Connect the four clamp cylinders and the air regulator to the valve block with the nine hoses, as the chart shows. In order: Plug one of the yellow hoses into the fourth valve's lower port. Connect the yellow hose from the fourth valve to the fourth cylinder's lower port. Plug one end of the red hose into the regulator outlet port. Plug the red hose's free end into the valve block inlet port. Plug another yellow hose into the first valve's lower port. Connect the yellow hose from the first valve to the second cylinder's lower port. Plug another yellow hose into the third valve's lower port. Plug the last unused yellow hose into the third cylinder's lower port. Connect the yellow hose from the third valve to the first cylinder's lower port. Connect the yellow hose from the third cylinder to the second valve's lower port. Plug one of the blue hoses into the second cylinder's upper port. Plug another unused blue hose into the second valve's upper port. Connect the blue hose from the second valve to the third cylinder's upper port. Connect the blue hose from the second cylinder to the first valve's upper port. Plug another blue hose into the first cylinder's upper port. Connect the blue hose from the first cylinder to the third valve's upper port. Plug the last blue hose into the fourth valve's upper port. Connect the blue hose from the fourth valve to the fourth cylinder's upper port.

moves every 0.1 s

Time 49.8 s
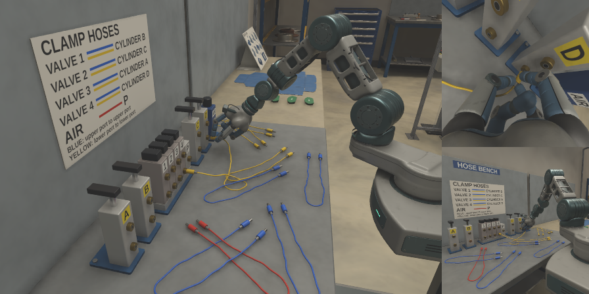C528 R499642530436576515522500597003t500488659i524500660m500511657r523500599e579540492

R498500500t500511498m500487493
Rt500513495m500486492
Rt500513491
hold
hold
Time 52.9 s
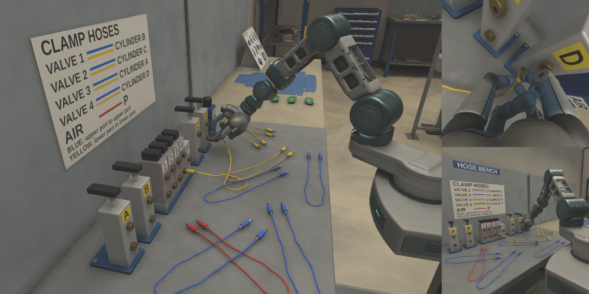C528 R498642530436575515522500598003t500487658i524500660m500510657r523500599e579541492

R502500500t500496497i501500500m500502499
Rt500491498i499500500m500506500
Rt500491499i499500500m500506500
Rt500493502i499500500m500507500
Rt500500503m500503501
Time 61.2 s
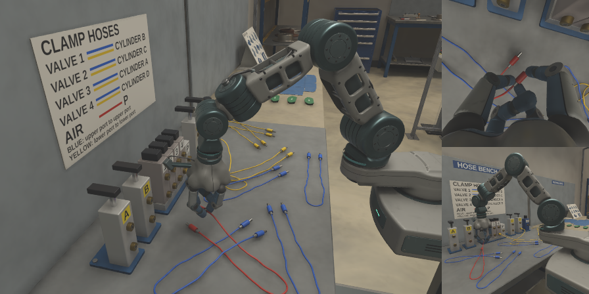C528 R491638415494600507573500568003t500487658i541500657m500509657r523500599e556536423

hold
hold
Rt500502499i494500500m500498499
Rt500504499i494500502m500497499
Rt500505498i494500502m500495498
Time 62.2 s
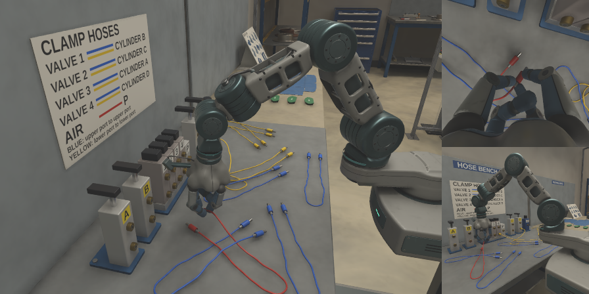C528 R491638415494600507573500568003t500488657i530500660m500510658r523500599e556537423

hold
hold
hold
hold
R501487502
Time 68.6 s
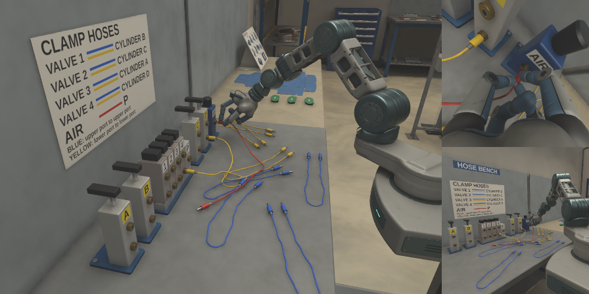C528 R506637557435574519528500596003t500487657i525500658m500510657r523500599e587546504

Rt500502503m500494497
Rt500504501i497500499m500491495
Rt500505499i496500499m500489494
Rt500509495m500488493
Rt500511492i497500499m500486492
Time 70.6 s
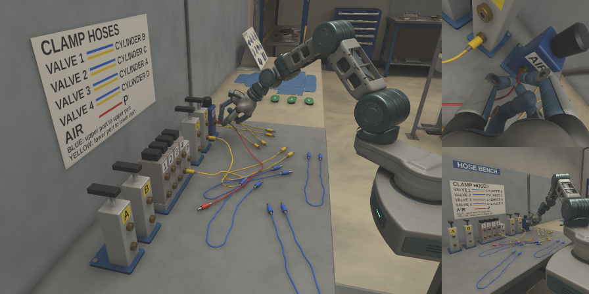C528 R505637557436574518528501596003t500489658i522500657m500511657r523500599e586546504

R489499503t500502499m500486492
Rt500505497m500486492
R491499502t500508496
Rt500510495
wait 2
R495499501
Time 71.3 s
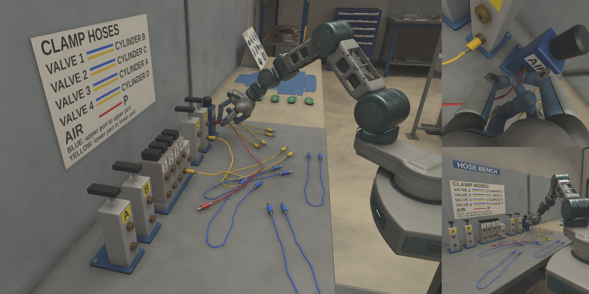C528 R504637557436574518528501596002t500488658i521500657m500510657r523500599e585547505

R499499500
R502499499
R504499499
hold
R503499499500500500500t500503499m500493496
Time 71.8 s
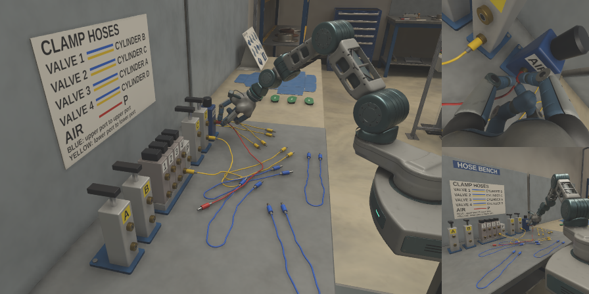C528 R505637557435574519528500596003t500488658i522500657m500510657r523500599e586546504

R503499500t500505498m500489494
Rt500507497m500486492
Rt500510495
Rt500491499i501500500m500506500
Rt500491499i501500500
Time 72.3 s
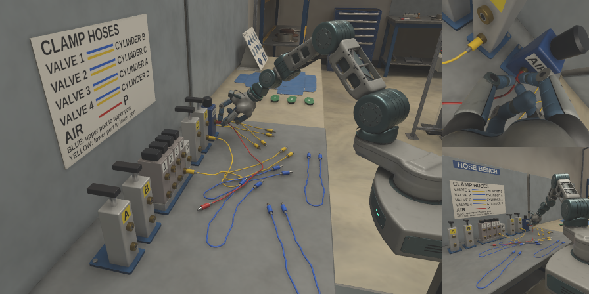C528 R505637557435574518528500596008t500485658i522500657m500512657r523500599e586546504

R502500499t500491499i499500500m500506500
Rt500495500i499500500m500506500
Rt500500501m500503500
Rt500502501
Rt500503500m500500501
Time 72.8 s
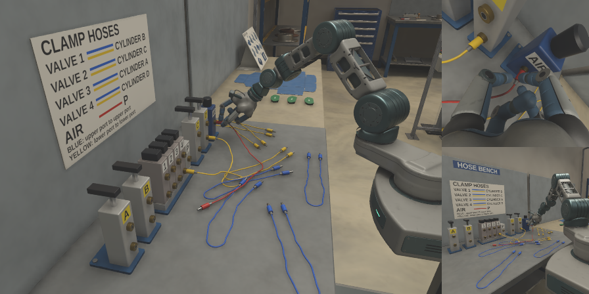C528 R506637557435574519528500596019t500480658i521500657m500518657r523500599e587545504

hold
hold
Rm500499500
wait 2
R508489497
R514479490501499499500
R513474471502495495500
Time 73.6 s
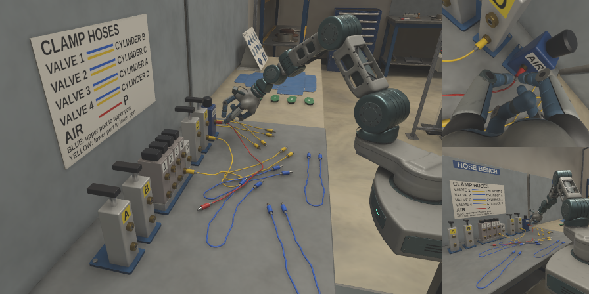C528 R510631554436574519527499596017t500481658i521500657m500517658r523500599e589542502

R505477451503491490500t500501500
R495483438504488487500e502476458
R491490434505487486500
R489494434504487486500
R487496433503486487500
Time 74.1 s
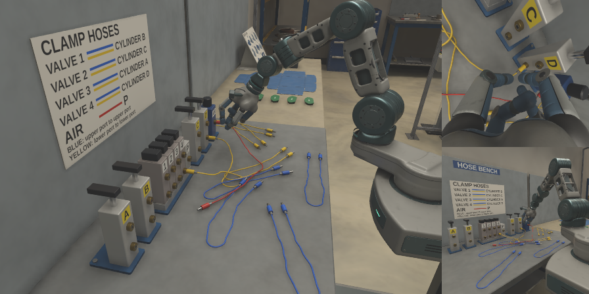C528 R507625522450586512504488599016t500482658i521500657m500517658r523500599e590531481

R486498433503486487500
R487500435503486487500m500501500
R486502434502485487500
R486503434501485487500
R487504435501485488500
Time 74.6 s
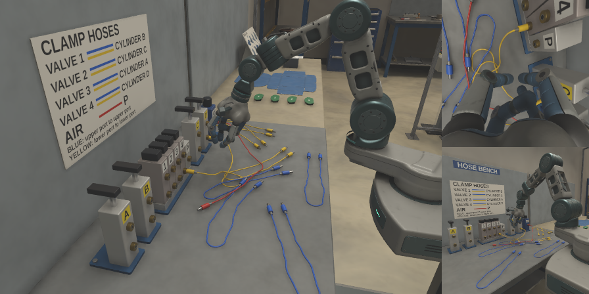C528 R501626487468595505475486596017t500482658i521500657m500518658r523500599e582529466

R487506434500485488500
R487508435500485488500
R487510436499484489500
R487513437498484490500
R488517440498485490500
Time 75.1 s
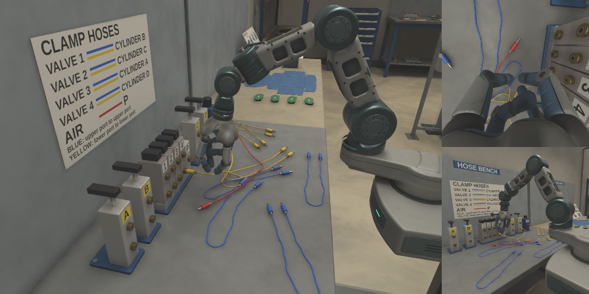C528 R495631453487599497447495585017t500482658i521500657m500518658r523500599e568532452

R491523454498489493500
R494527471499493496500
R498524488499497498500
R499518496
R500509500
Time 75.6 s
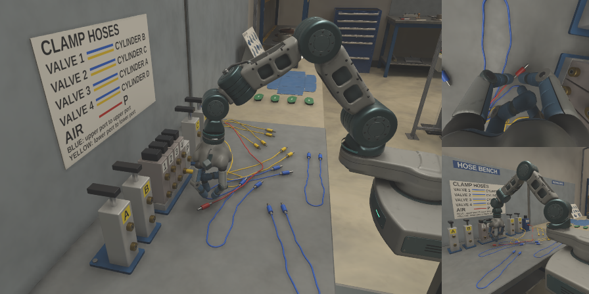C528 R493643442494600495439500579017t500482658i521500657m500518658r523500599e557538446

hold
hold
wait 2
R500500500i506500499
hold
Ri506500499
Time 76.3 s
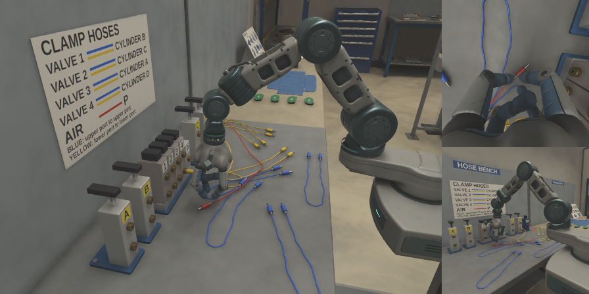C528 R493643442493600495439500580017t500482658i525500657m500518658r523500599e557538446

Ri508500500
Ri509500501
Ri510500501
Ri509500501
hold
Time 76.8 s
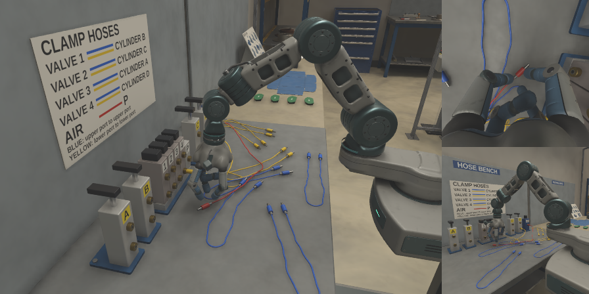C528 R493643442493600495439500580017t500482658i537500657m500518658r523500599e557538446

Ri504500500
hold
hold
R499505500
R499511500
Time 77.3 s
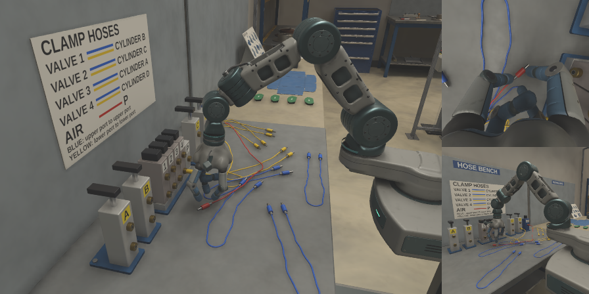C528 R493644442493600495439500580017t500482658i541500657m500518658r523500599e557538446

R499516500
R499518500
R499514501
R499510500
R500505500
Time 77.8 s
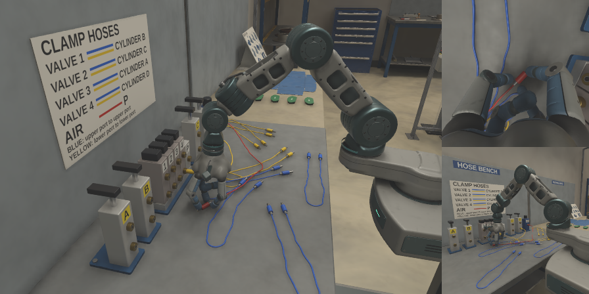C528 R492651442493600495439500580017t500482658i541500657m500518658r523500599e553541446

R501503500
hold
R500502500
hold
Ri499500501
hold
Rt500507500m500494500
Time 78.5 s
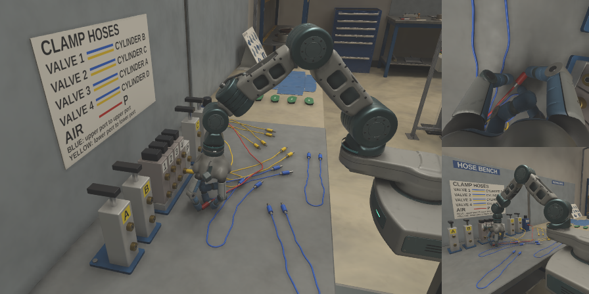C528 R492652442493600494439500579017t500482658i540500658m500518658r523500599e553542447

Ri500500501
Ri501500501m500494500
Ri502500501m500493499
Rt500501499i502500500m500491497
Rt500502498i503500500m500490496
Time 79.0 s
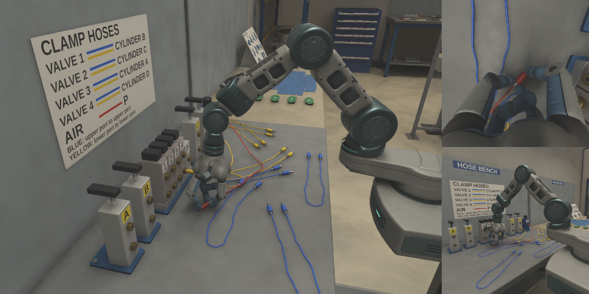C528 R492652442493600494439500580005t500487658i542500658m500511658r523500599e553541447

Ri502500499m500488494
Rt500504497i501500499m500487493
R501501500t500506497i498500499
Rt500509496i496500499m500488493
hold
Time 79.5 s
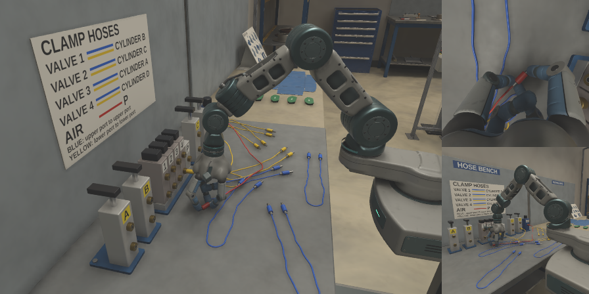C528 R492652442493600495439500580003t500487658i543500657m500509657r523500599e553542447

hold
R500499500t500503500i496500501m500498498
R500498500t500505499i494500501m500496497
R500496500t500506498i493500501m500495496e503500503
R500492500t500507497i493500500m500491494
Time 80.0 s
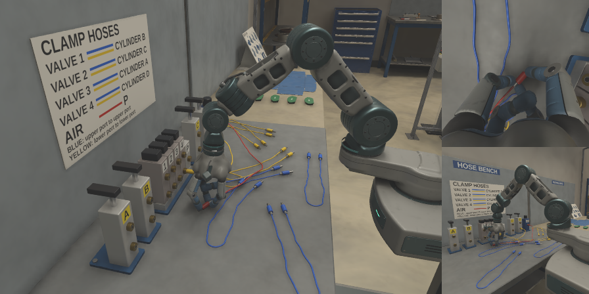C528 R492651442493600495439500579004t500488658i539500658m500511657r523500599e553542447

R500481501t500507497m500488494
R500470500t500507496i497500499m500488494
R500471500
R500478500
R499489500
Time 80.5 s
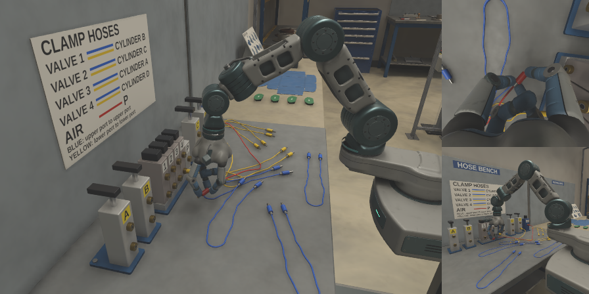C528 R492639442493600495439500580003t500488658i539500658m500510657r523500599e559537447

hold
R500500500
hold
hold
Rt500500499i493500501m500494498
Rm500492497
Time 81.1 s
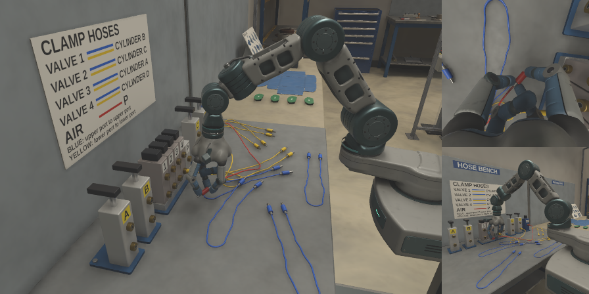C528 R492638442493600495439500580004t500487658i538500659m500510657r523500599e559537447

Rt500502499m500490497
Rt500505498m500489495
Rt500507498i496500500m500489494
Rt500510496i496500500m500491494
hold
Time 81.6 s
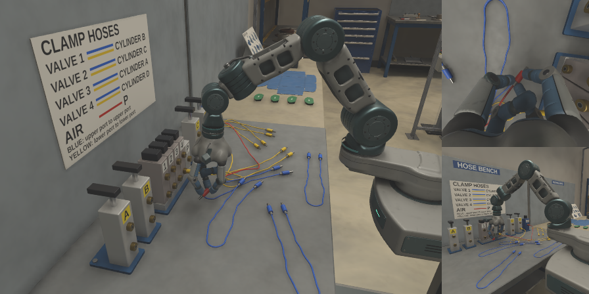C528 R492638442493600495439500580003t500487659i531500660m500509658r523500599e559537447

hold
hold
R500487500
R502475503500503502500
R506472514502512509500
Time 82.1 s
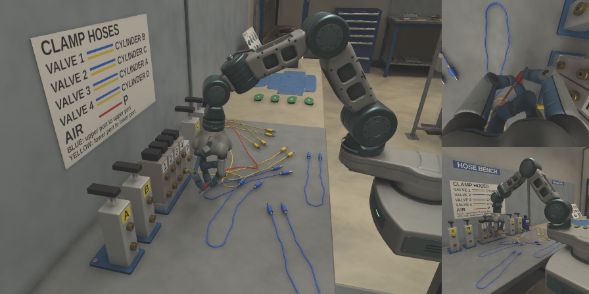C528 R492632443490599495442498582003t500487658i531500660m500509657r523500599e561535447

R511479527503522516500
R514489534502528520500
R515498535499529522500
R515504536497528524500
R514506536496527525500
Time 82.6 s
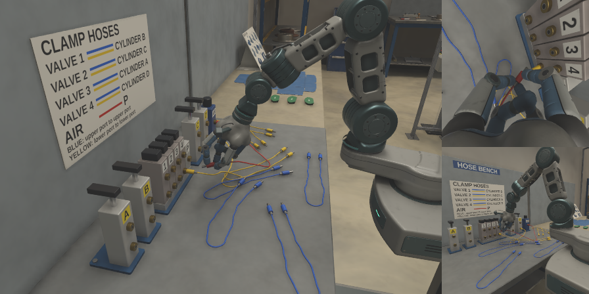C528 R498629461454588509492486599003t500487658i530500660m500509657r523500599e583526451

R512509537494526525500
R507513536492524524500
R496516529493517519500
R485517520496509512500
R481515511498504505500
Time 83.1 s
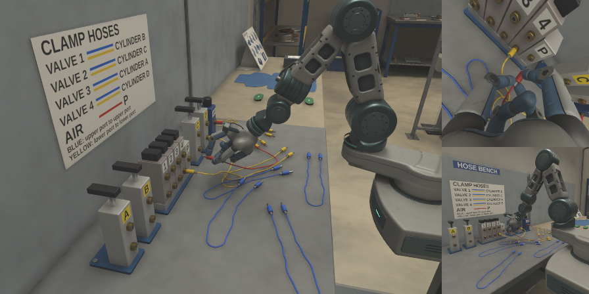C528 R496635476432571518525500597003t500487658i530500660m500509657r523500599e580528456

R485510506
R492504503
R497501501
hold
hold
Rt500502498i487500496m500496497
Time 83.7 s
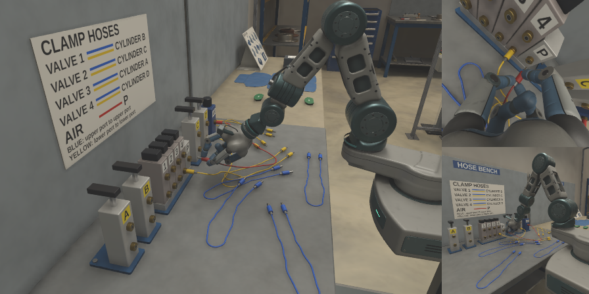C528 R493637477432571518526500597003t500487658i530500660m500510657r523500599e575530458

Rt500503498m500494496
Rt500504497m500492495
Rt500505497m500490494
Rt500507497m500488494
Rt500508496m500487493
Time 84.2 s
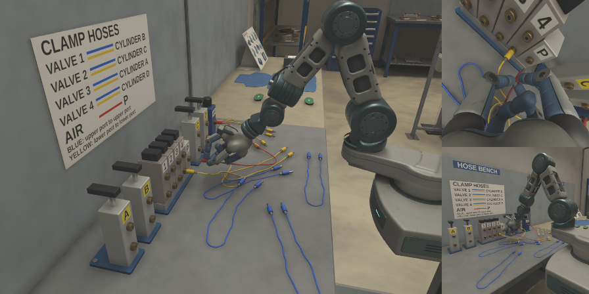C528 R493637477432571518526500597003t500487658i521500657m500509657r523500599e575530458

hold
hold
hold
R495501501501499503500
R491501503501498504500
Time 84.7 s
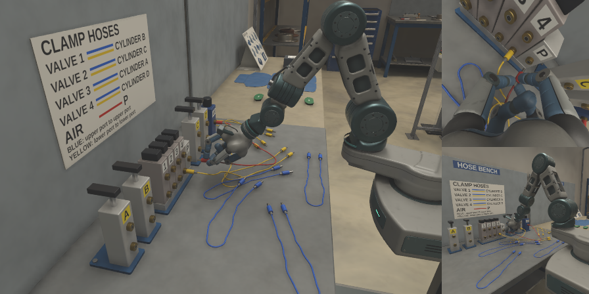C528 R493637478431570518525500597003t500487658i520500657m500509657r523500599e574530458

R492501503501498504500
R494500502501499503500
hold
hold
hold
hold
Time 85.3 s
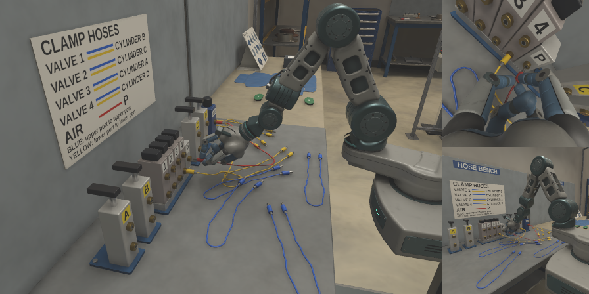C528 R490637478428567518524500597003t500487658i520500657m500509657r523500599e572531459

R499500501500499500500
R498500502
R498500502
R497500501
R497500500
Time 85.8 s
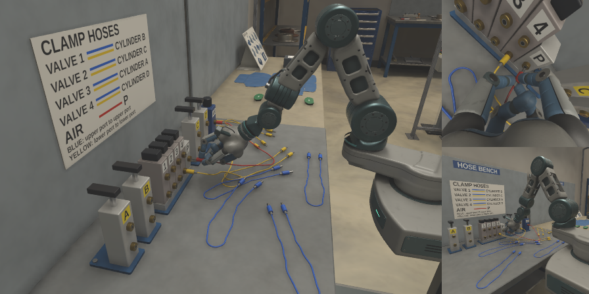C528 R489637479428567517523500597003t500487658i520500657m500509657r523500599e572532460

R497500501
R497500501
R497499501
hold
R499500500
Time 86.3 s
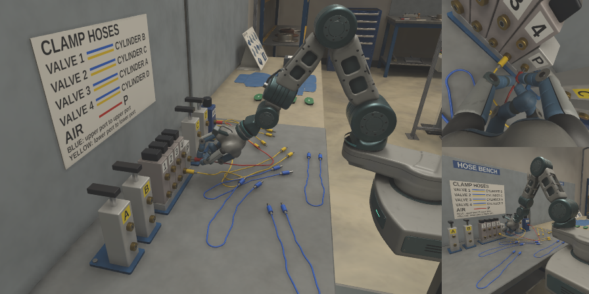C528 R487637479428567517523500597003t500487658i520500657m500509657r523500599e571532460

hold
hold
hold
R499499500
R498499501
R497500501
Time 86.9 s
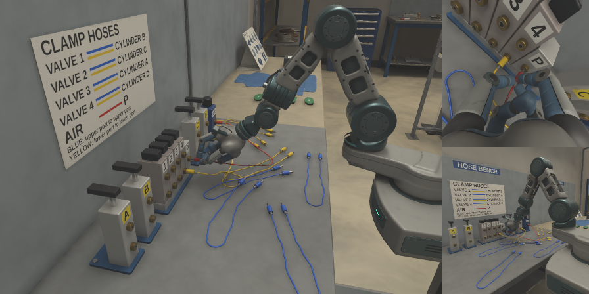C528 R487637480428567517523500597003t500487657i520500657m500509657r523500599e571532460

R496500501
R496500501t500502500m500497499
R496500501t500503500m500496498
R496500501t500504500m500494498
Rt500506499m500492497
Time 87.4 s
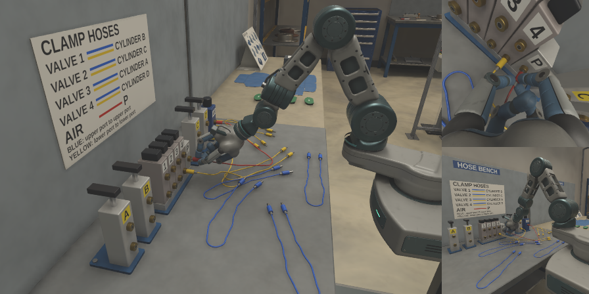C528 R486638480428567517523500597004t500487659i520500657m500510657r523500599e570533460

Rt500507497m500490495
Rt500508495m500488493
hold
Rt500505497m500494496
Rt500508496m500493495
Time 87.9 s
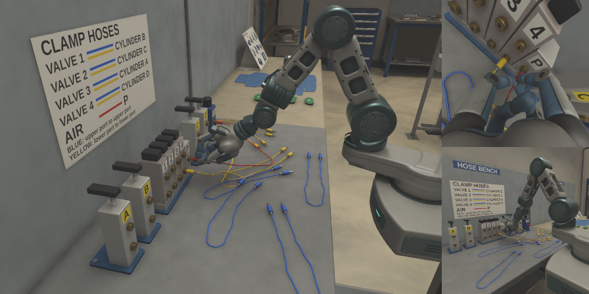C528 R486637480428567517523500597003t500487658i519500656m500510657r523500599e570533460

Rt500511496m500491494
Rt500513495m500488492
Rt500515494m500486492
Rt500515493m500486492
hold
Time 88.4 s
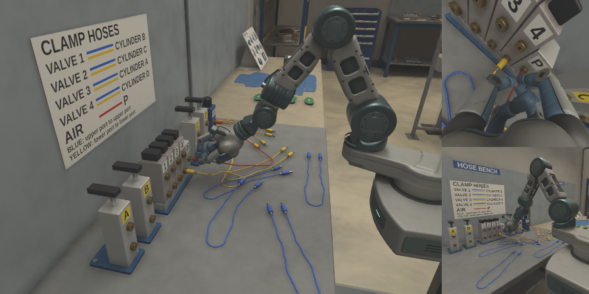C528 R486637479428567517523500597002t500491658i519500656m500512658r523500599e570533460

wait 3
R497500501
R495500501
R493499502
R492499503
R491499503t500499499
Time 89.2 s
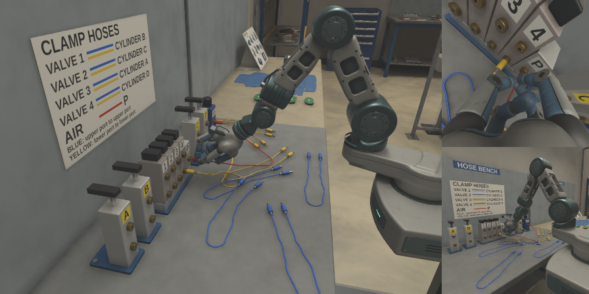C528 R485638479428568517523500597002t500491658i519500656m500513658r523500599e570533460

R490499503t500498498
R490499503t500498497
R491500503t500502496m500489494
R492499502t500507497m500492496
R492499501t500511498i498500500m501493497
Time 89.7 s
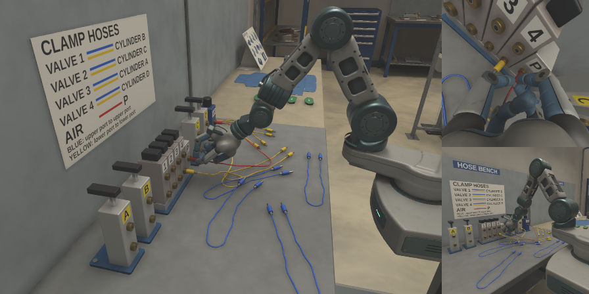C528 R484638480428568517523500597003t500487657i519500656m500509656r523500599e569533461

hold
R492499502t500504500
Rt500506499
Rt500507498
Rt500510496
R493499502t500511494
R497499501t500512492
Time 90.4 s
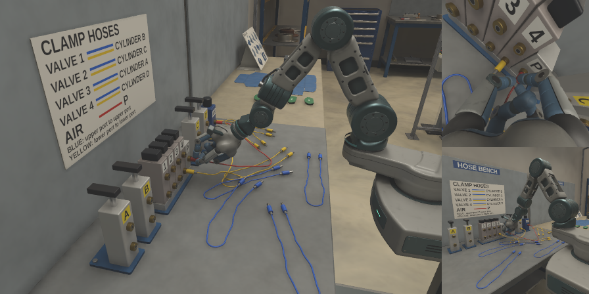C528 R484638480428568517523500597002t500489659i519500657m500511657r523500599e569533460

R500499501
R503499500
R504499499
Rt500501500
Rm500490495
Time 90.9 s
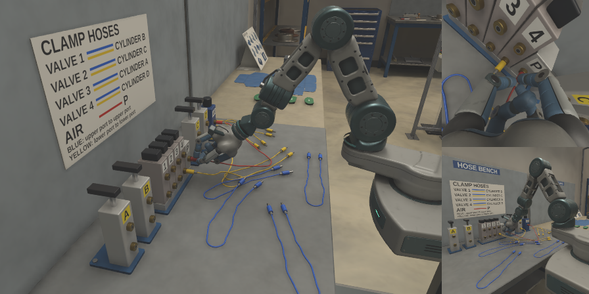C528 R484637480428567517523500597003t500490658i519500657m500512658r523500599e570533460

Rt500502500
Rt500505498m500492496
Rt500494499i501500500m500506500
R502501500t500491499i501500500
Rt500491499m500506500
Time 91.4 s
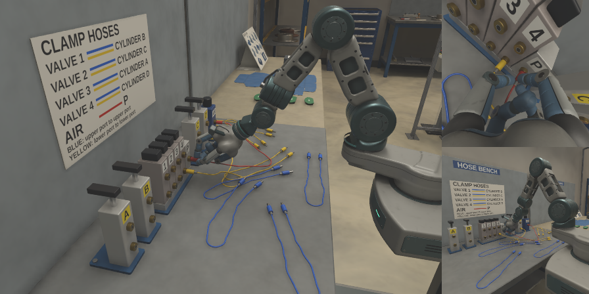C528 R485637480428567517523500597012t500483658i519500657m500514657r523500599e570533460

Rt500493500i499500500m500505500
Rt500498501m500502500
Rt500501501
hold
Rm500499500
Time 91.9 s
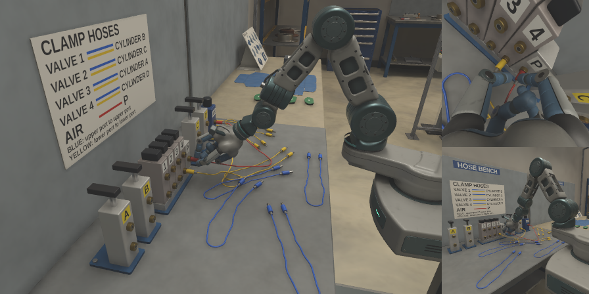C528 R485637480428567517523500597019t500479659i519500657m500518657r523500599e570533460

hold
hold
R508490498499500500500
R517480498497502499500
R531475503490509497500t500501500
R541478510483517494500t500502499e551484500
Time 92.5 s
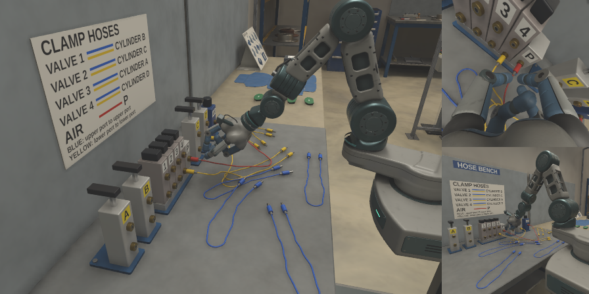C528 R494630480431570517531508595018t500480659i519500657m500517657r523500599e580528459

R545484516478523492500t500502499
R544491520476527491500t500502499m500501500
R541496521476529490500
R540498522478530490500
R540498522480531490500
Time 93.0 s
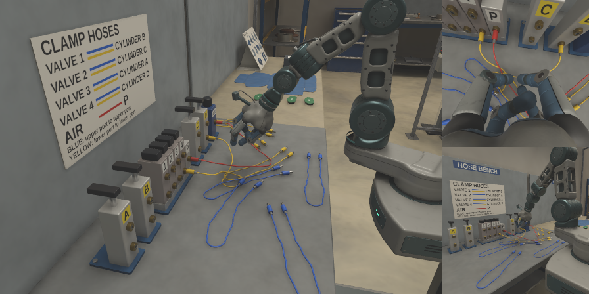C528 R517626490451586514574533559017t500482658i518500657m500518657r523500599e599524459

R539500521481532490500
R539501521483533489500
R539502522485534489500
R539504522487535489500
R539506522488535488500
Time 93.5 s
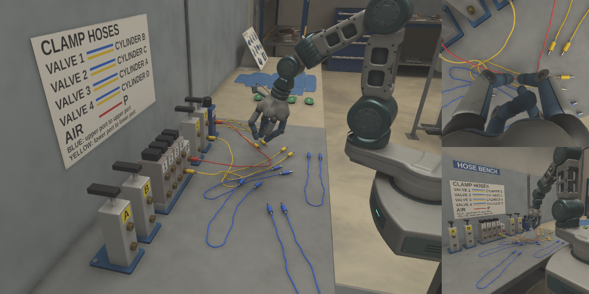C528 R538628501475596511597525496017t500482658i518500657m500518657r523500599e603524459

R539507522490535488500
R540508522492536488500e494501512
R540511521495536488500
R538515520496534488500
R528522515498526491500
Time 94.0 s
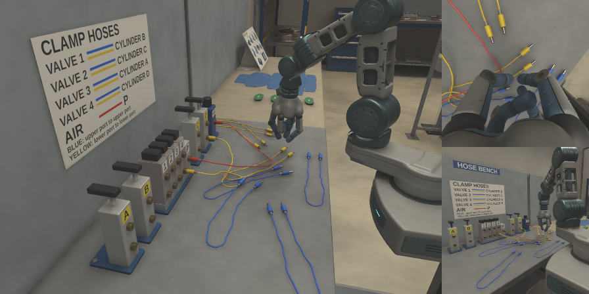C528 R559634512501600506578503438017t500482658i518500657m500518657r523500599e599525465

R518527510500517493500e475505513
R509525505500508496500e477505508
R502518500
R500509500
hold
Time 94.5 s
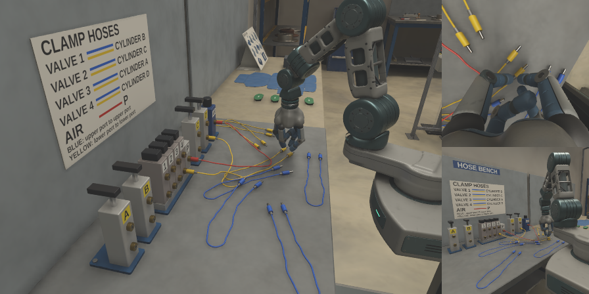C528 R562643514506600505571499430017t500482658i518500657m500518657r523500599e591527471

hold
hold
hold
Ri506500499
hold
Ri506500499
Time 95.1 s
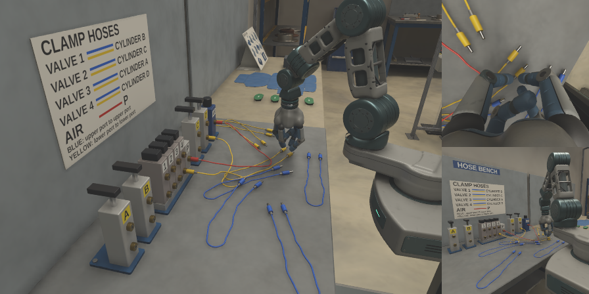C528 R562643514506600506571500430017t500482658i522500656m500518657r523500599e590527471

Ri508500500
Ri509500501
Ri510500501
Ri510500501
Ri509500501
